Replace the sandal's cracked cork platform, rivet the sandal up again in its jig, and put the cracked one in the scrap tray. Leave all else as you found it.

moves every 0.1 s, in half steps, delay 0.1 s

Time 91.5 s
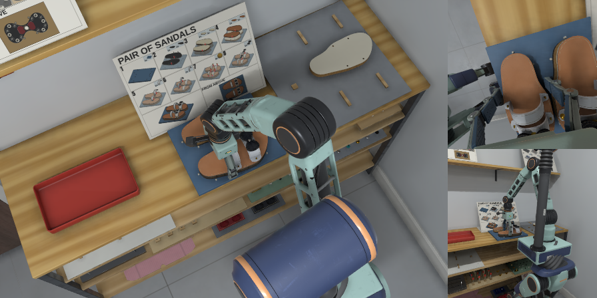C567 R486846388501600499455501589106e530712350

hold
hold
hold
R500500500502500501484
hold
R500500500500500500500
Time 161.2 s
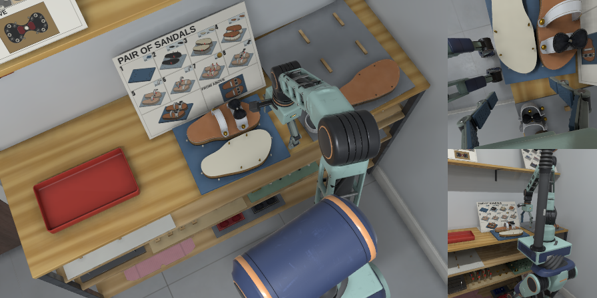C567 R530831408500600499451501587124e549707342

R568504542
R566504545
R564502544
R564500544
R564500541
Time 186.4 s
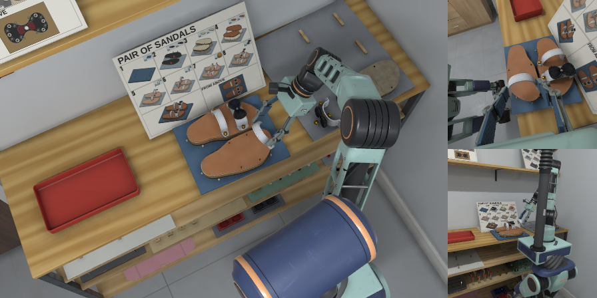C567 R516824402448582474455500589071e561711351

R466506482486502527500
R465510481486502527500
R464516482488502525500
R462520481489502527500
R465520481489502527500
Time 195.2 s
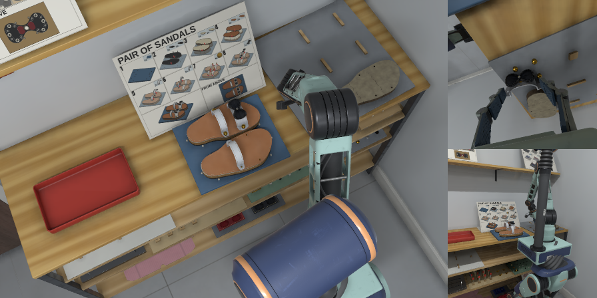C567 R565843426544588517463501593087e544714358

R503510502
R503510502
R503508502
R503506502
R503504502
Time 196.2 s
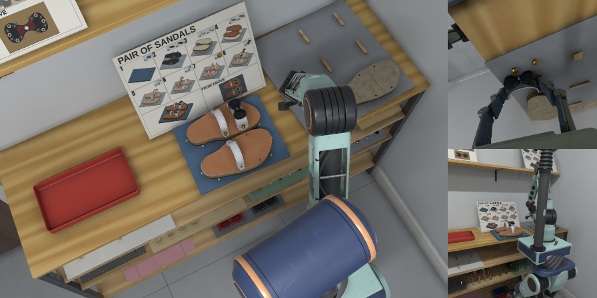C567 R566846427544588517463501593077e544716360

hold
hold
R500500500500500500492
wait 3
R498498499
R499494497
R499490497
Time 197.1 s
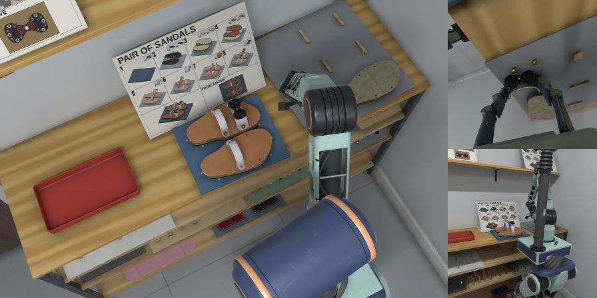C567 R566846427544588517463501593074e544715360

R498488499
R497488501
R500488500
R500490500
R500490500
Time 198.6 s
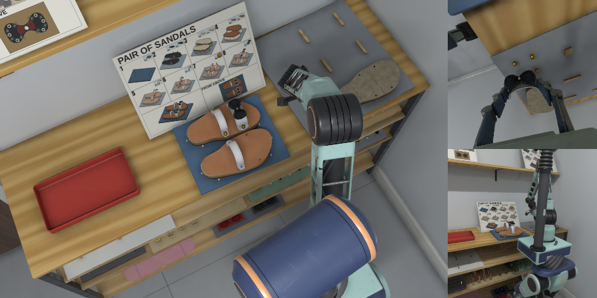C567 R565837426544588517463501593074e545712354

hold
R495490497497500505500
R487482494495500511500
R479472488492498519500
R475466488489498524500
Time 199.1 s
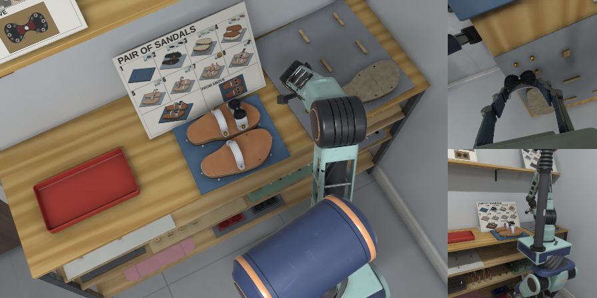C567 R563835425539591515462501593074e546711352

R470466487488500528500
R470474487488500528500
R467480487488498528500
R467484487486498527500
R469486486488500525500
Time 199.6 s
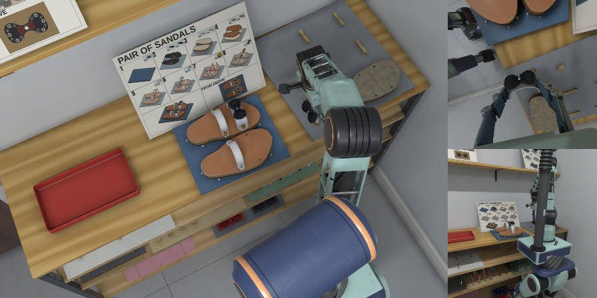C567 R555827421514599505461501592074e552708345

R470486484489500527500
R471484483488500528500
R470486484488500528500
R470488487486498527500
R469492486486498527500
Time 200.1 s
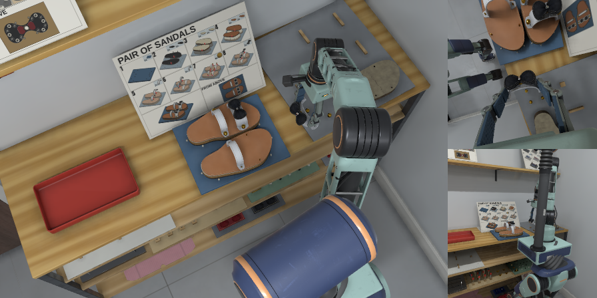C567 R546823417489599494460501592074e556708345

R469498486488500528500
R468502483489500527500
R468504483489500527500
R468504483488500525500
R468506483486498527500
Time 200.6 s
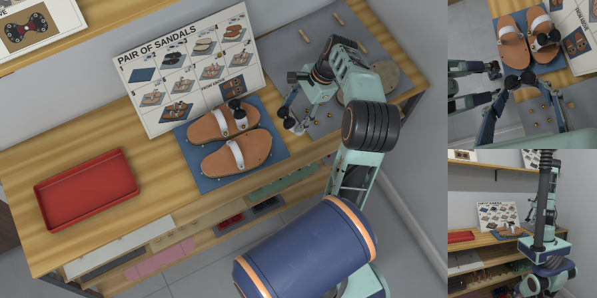C567 R537823413465592483459501591074e561711349

R467504485488498528500
R466502486488500528500
R467502485488500525500
R467504485488500525500
R467506485489500527500
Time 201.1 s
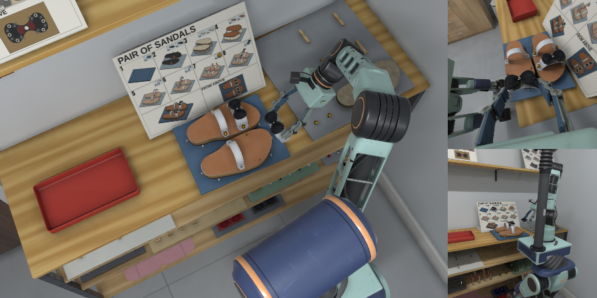C567 R528824408443578473458501591074e567715356

R466512482488500528500
R466518479486500527500
R465520481488500525500
R466518482489500524500
R467524480491500520500
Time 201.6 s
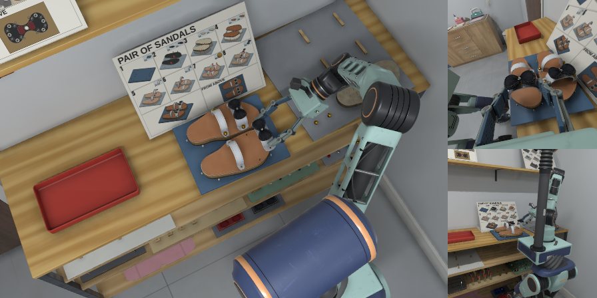C567 R518828403426558465457501590074e575724366

R466530482494500513500
R476532489498500506500
R487528494
R498516499500502500500
hold
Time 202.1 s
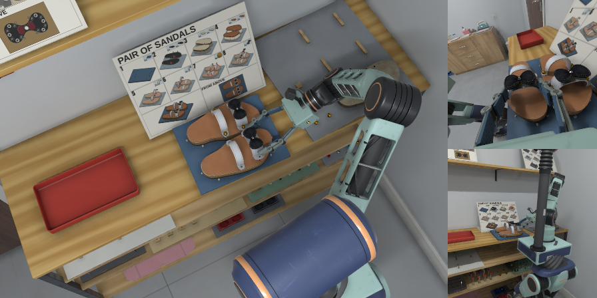C567 R512836400422550463457500590074e579731373

R500500500
hold
hold
R501502498
R499506497
R499508497
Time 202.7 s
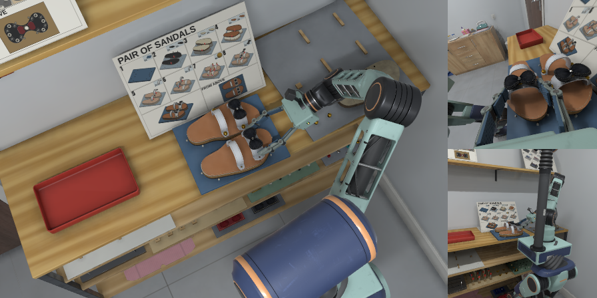C567 R512836400422550463458501591074e579731373

R501506496
R502506497
R501506498
hold
hold
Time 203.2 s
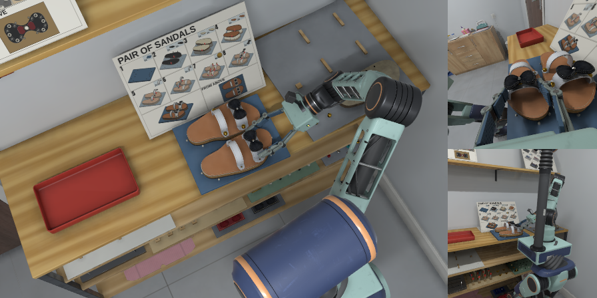C567 R512838399421550463458501591074e580732373

hold
R499500502
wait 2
R500502500
hold
R500504500
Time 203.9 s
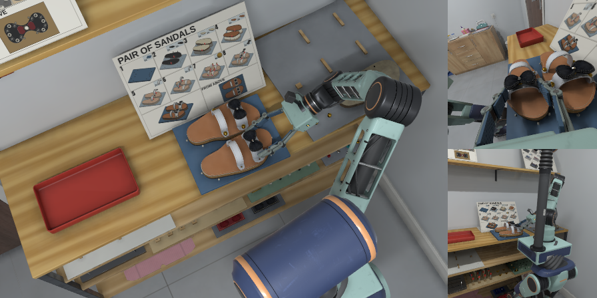C567 R512838399421550463458500591074e580733374

R500504500
R500500500
hold
hold
hold
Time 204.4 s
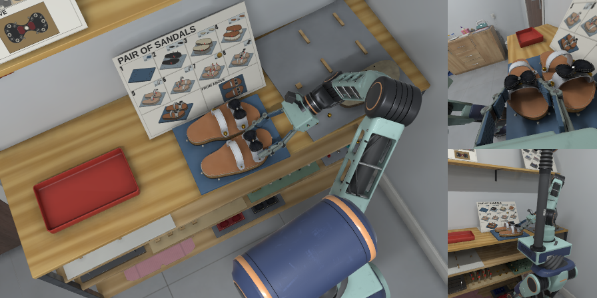C567 R512838400422550463458501591074e580733374

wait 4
R499500502
R499502502
R500504500
hold
R500506500
R500506500
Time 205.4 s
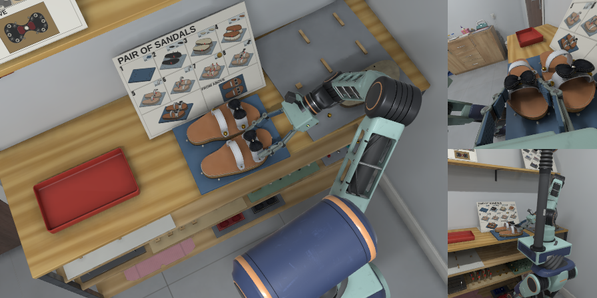C567 R512839400421550463458500591074e580733374

R499506502
hold
R500502500
R500502500
hold
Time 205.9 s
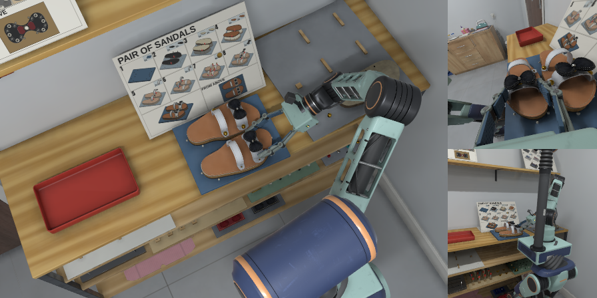C567 R512840400421550463458500591074e580734375

hold
hold
R501502498501500498514
hold
R498500499498500499500
hold
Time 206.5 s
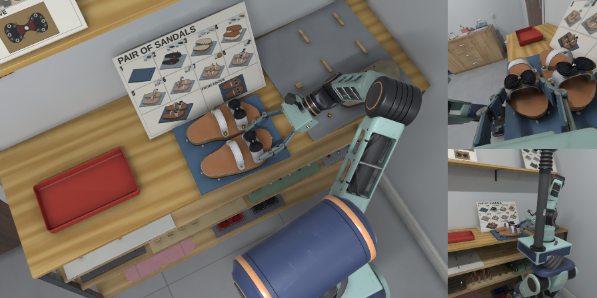C567 R512840400422550464458500591090e580734375

hold
hold
R509490504
R520482509
R536474515501500498500
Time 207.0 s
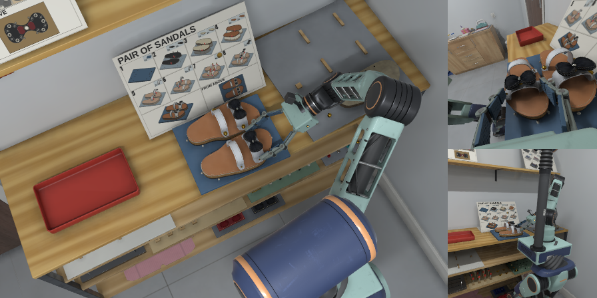C567 R513839400422550463458501591088e580734374

R544468520503502495500
R544468520507506486500
R541470521510510475460
R538470519510512471460
R538472519509514472460
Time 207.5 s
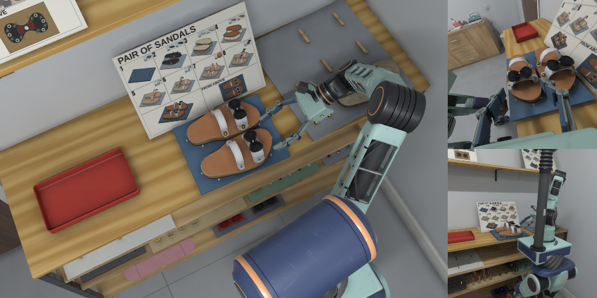C567 R524831405426560469462501593088e578725366

R533482515504520476460
R527496511496524481462
R522502510494528484500
R524502511494528484500
R522500510492528483500
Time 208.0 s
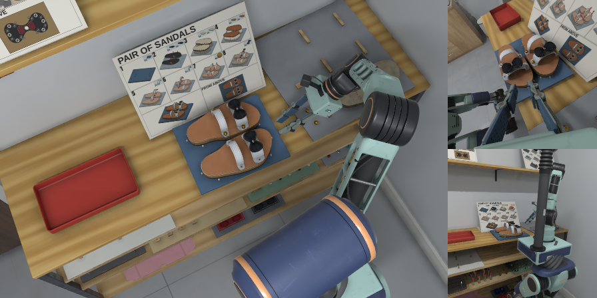C567 R532828409436575484482506598025e571715355

R521502512492528483500
R521502512491528484500
R522502510492530483500
R522504510494530484500
R520502509494528484500
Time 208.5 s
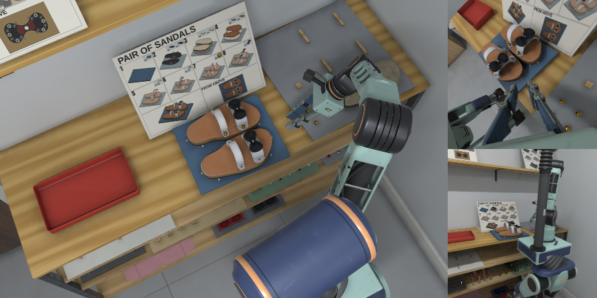C567 R538828412446584494511514598026e566711349

R522502510492528483500
R522502510492528483500
R522502510494528484500
R523502509494528484500
R523502509492528483500
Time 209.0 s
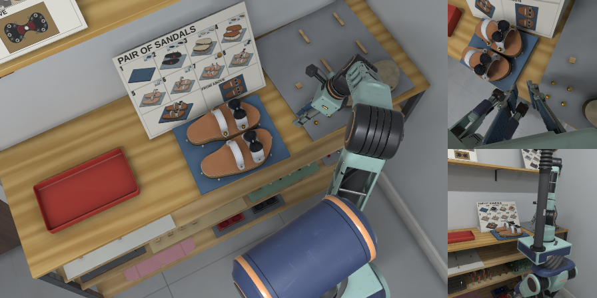C567 R544828414459591502540516590026e561709346

R524502511492530483500
R524508511492530483500
R522516510492528483500
R520518509494528484500
R520518509494528484500
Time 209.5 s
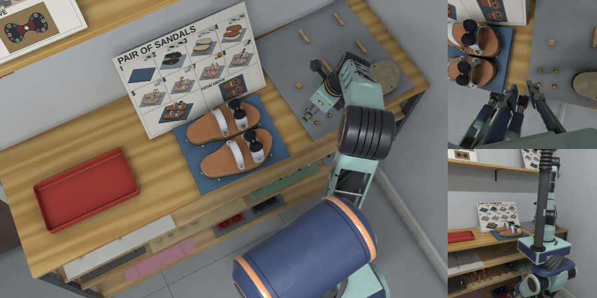C567 R551830417475597504565514575026e557709346

R520520509492528483500
R524522511494528481500
R520520509492528483500
R517520507494528484500
R515530506495522487500
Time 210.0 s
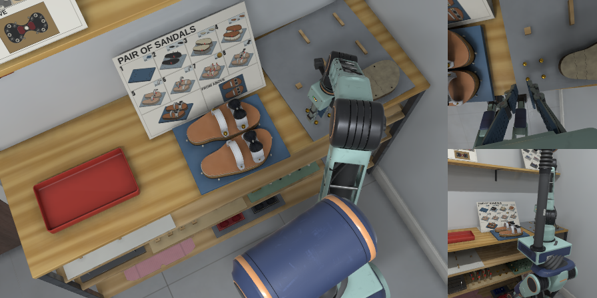C567 R556836419491600502584506554026e554710351

R511538505497516491500
R506538502499508494500
R501530498
R501516498
hold
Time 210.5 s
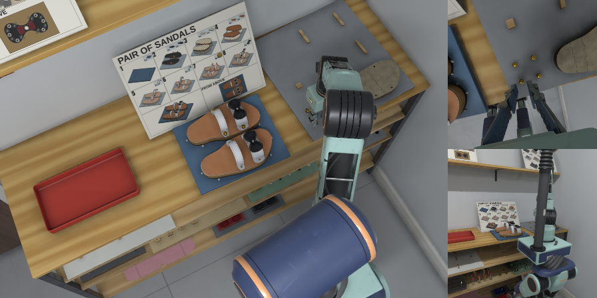C567 R559845420499600500591501542026e552714358

R500500500
hold
R500502500500500500497
R498506499
R498510499
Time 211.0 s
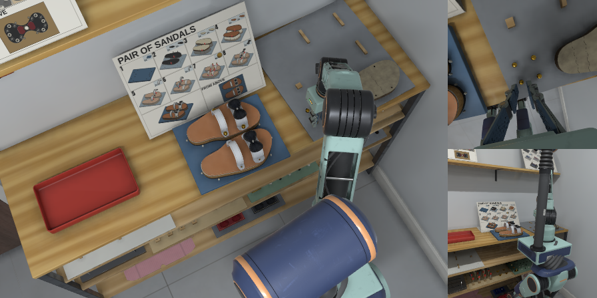C567 R559846420499600500591501542023e552714358

R497512501
R498510499
R500510500
R500510500
R499508502
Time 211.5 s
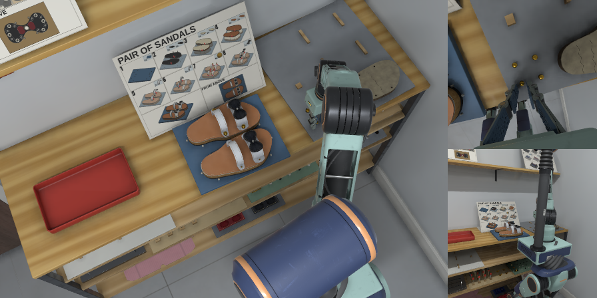C567 R559849420499600500591501542023e552715360

R500506500
R500506500
R500506500
hold
R500500500
hold
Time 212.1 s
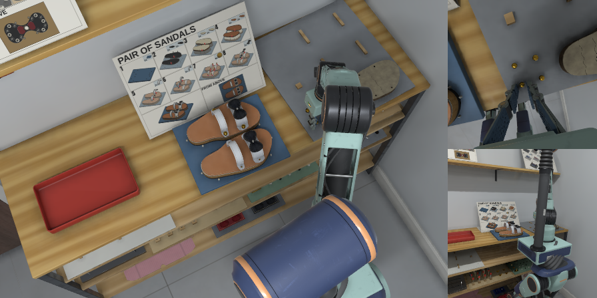C567 R558850420499600500591501542023e552716361

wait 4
R500500500500500500490
R500498500500500500490
R500498500500500500490
R502498501500500500493
hold
R501500498
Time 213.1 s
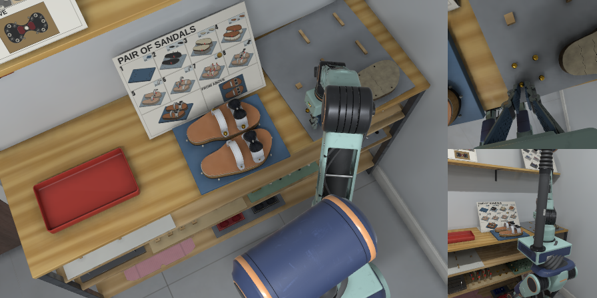C567 R559850420499600500591501542013e552716361

hold
R500500500
hold
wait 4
R500498500
R500496500
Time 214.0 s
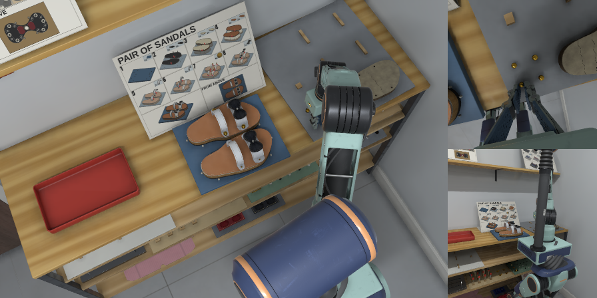C567 R559850420499600500591501542012e552716361

R500492500
R500490500
R500490500
R500490500
R500490500
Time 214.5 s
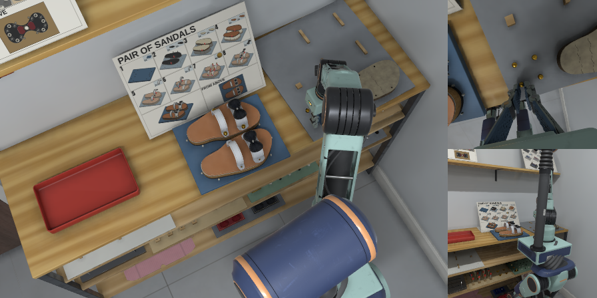C567 R559847420499600500591501542012e552715359

hold
hold
hold
R499488494
R495472489
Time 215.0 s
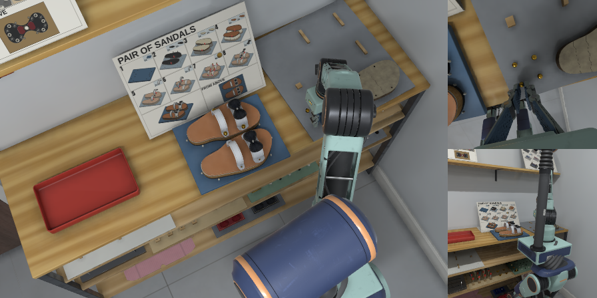C567 R559846420499600500591501542012e552714359

R486462478
R476460471497502501500
R470466463
R465476459
R460482456
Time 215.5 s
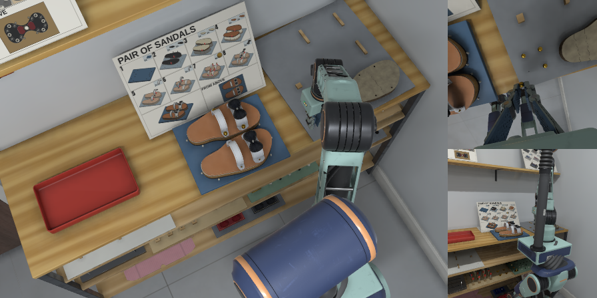C567 R553837413499600499591501542012e550709349

R459484457
R459484457
R458486455
R456492458
R451498462
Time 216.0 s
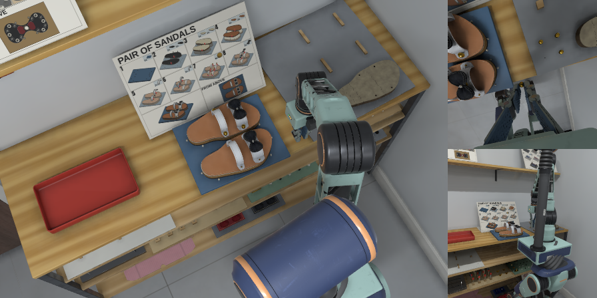C567 R542833401499600499591501542012e547705336

R453500463
R454500461
R454500461
R451500462
R449502465
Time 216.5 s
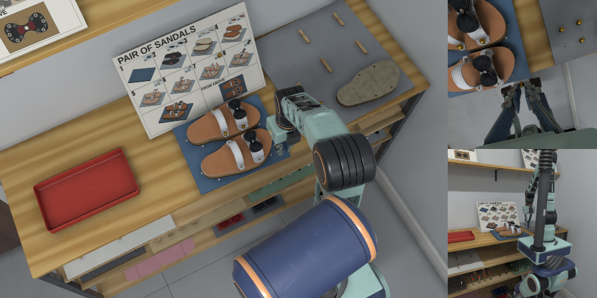C567 R528832390499600499591501542012e545704329

R448502467
R444500469
R444500472
R445500474
R443500478
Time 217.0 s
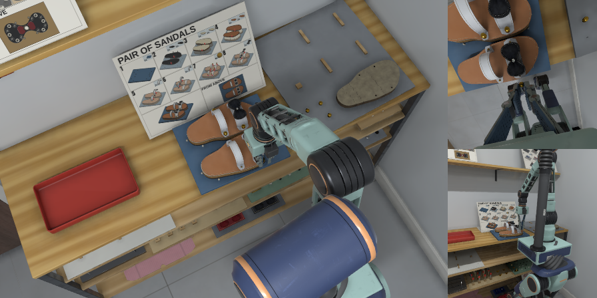C567 R513833382499600499591501542012e544703325

R438506484
R440516493
R460522499
R483522500
R497512501
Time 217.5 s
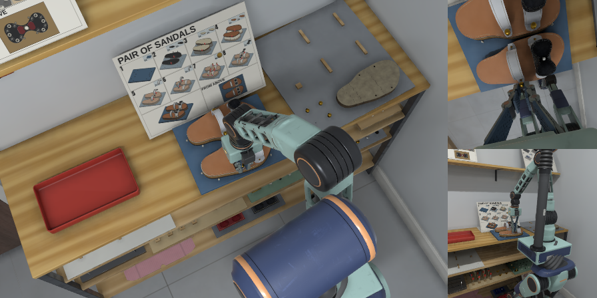C567 R500836379499600499591501542012e539704331

R500504500
hold
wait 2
R501502503
R501502506
R502502504
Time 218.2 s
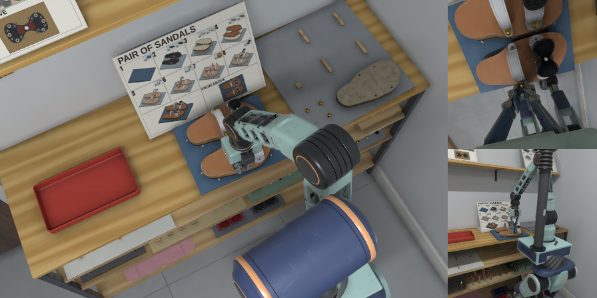C567 R499837379499600499591502542012e538705332

R502502504
R501504503
hold
hold
hold
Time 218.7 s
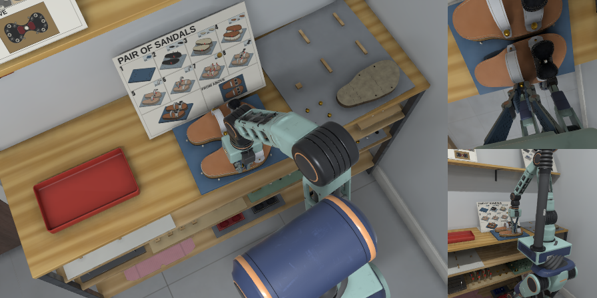C567 R500838380499600499591502542012e538705333

hold
R497500501
hold
R498502499
R500502500
R500502500
R502502501
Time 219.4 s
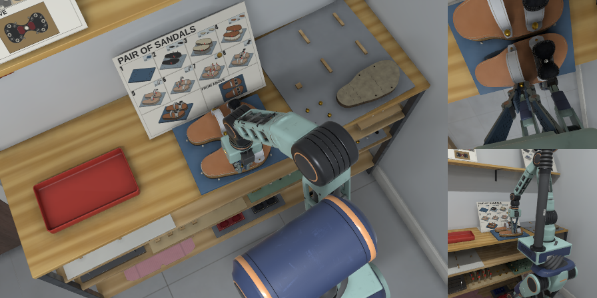C567 R499839380499600499591502542012e538705333

R502504501
hold
R500502500
hold
R500504500
hold
R500500500
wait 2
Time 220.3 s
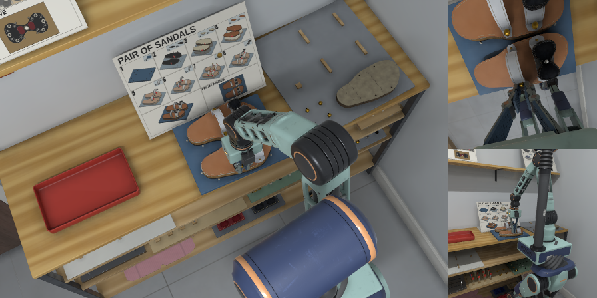C567 R499839380499600499591502542012e538705334

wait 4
R500504500
R499510502
R499514502
R501514503
hold
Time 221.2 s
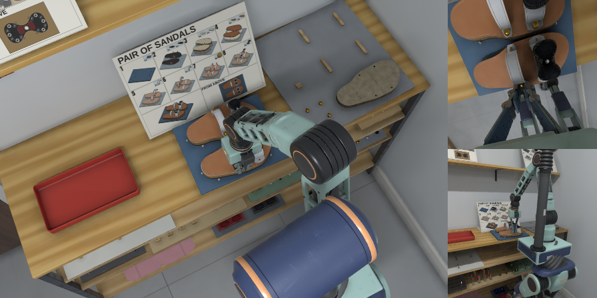C567 R499840380499600499591502542012e537706335

hold
hold
hold
R501512503
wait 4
R499502502
R502502501
R502506501
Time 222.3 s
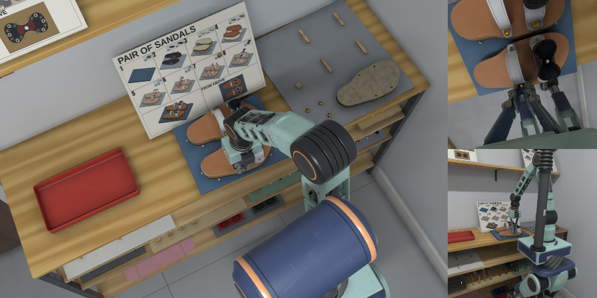C567 R499840380499600499591502542012e537706334

R502506501
R502506501500500500514
R502506501500500500512
hold
hold
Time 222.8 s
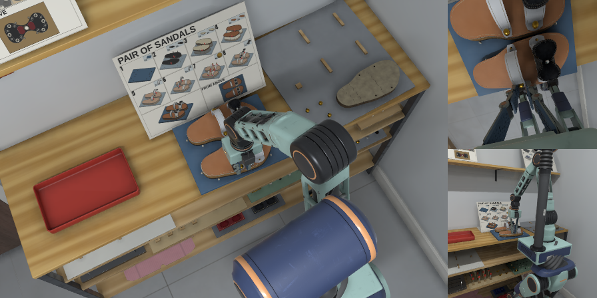C567 R500841380498600499591502542026e537706335

hold
hold
R501484498501500498500
R508468496
R527460492501498498500
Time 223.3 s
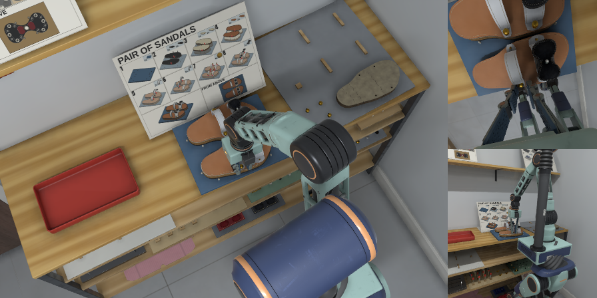C567 R500839380499600499591501542024e538705334

R549464495
R564474510
R568486525
R566496531
R565500532
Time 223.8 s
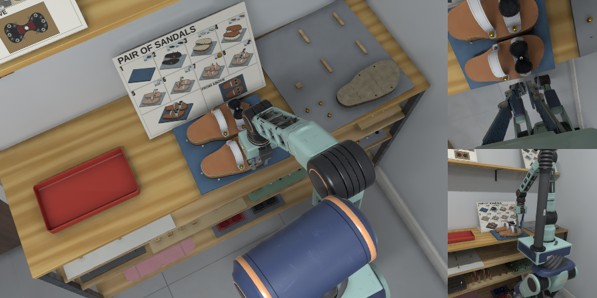C567 R513831381499600500591501542024e544703324

R561502534
R558504539
R557502544
R555502547
R552504548
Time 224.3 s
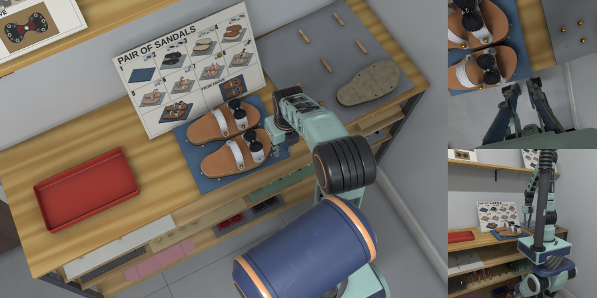C567 R530831392499600499591501542024e546704328

R552506548
R552504548
R552502548
R554506549
R554512549
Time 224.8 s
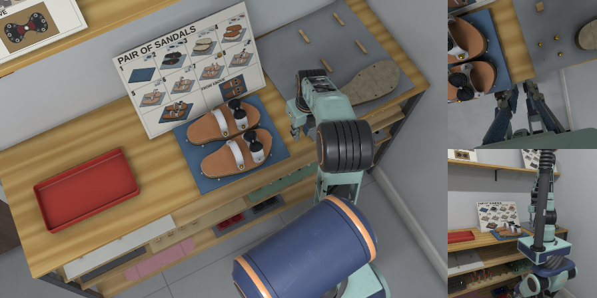C567 R544832405499600499591501542024e547706338

R551516549
R553518550
R552518548
R551518547
R546524543
